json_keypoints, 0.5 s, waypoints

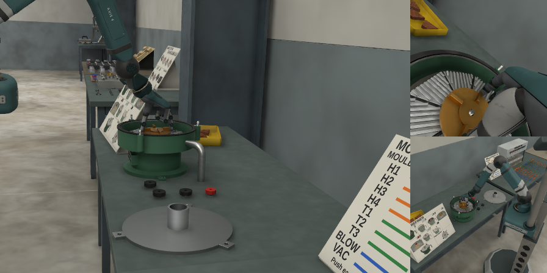R 594 56 147, 0 13 -99, 99 -11 -1, 59, tips 15 -3 125, 15 97 125, 6 45 63. Base. Camera 7 -1385 482, 46 86 -23, 89 -46 4
{"arm": {"points": [593.6, 40.4, 265.8, 554.6, 60.6, 147.3, 633.5, 51.8, 146.4], "thumb": [14.5, -3.5, 125.2], "index": [14.9, 97.1, 125.2], "middle": [6.4, 44.7, 63.0]}, "base": [0.0, 0.0, 0.000]}

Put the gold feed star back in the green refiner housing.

{"arm": {"points": [591.7, 40.2, 262.8, 550.5, 60.4, 144.3, 633.4, 51.0, 143.2], "thumb": [14.9, -5.4, 125.2], "index": [15.3, 100.5, 125.3], "middle": [6.4, 44.2, 63.3]}}
